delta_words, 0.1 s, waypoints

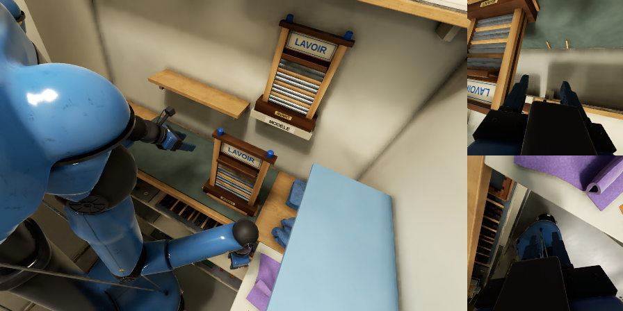R 120 794 272, 0 100 0, 21 0 -98, 26. L -94 572 619, 62 61 49, -62 0 78, 60. Base. Camera 1696, 11 70 70, 99 -15 0

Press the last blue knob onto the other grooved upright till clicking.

R up 1 tipaway 0 L down 1 tipaway 0 B500500500
